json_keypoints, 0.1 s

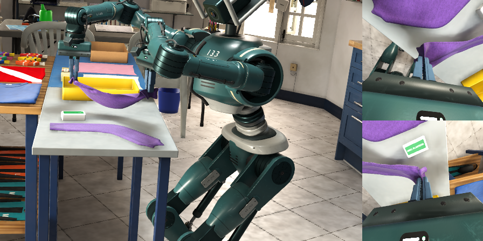R 501 -246 137, 1 0 -100, 96 -29 1, 4. L 293 -47 135, 0 -1 -100, 26 -96 1, 4. Base. Camera 991 1651 559, -42 -86 -28, -91 42 8
{"right": {"points": [500.2, -245.7, 257.2, 489.9, -242.9, 137.1, 512.4, -249.7, 137.3]}, "left": {"points": [292.8, -45.8, 255.0, 296.0, -58.8, 135.2, 289.6, -35.6, 134.9]}, "base": [0.0, 0.0, 0.000]}

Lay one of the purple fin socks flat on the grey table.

{"right": {"points": [495.5, -193.8, 251.2, 485.8, -191.7, 131.1, 507.3, -197.0, 131.3]}, "left": {"points": [280.4, -3.0, 250.0, 283.6, -16.9, 130.2, 275.3, 8.2, 129.9]}}
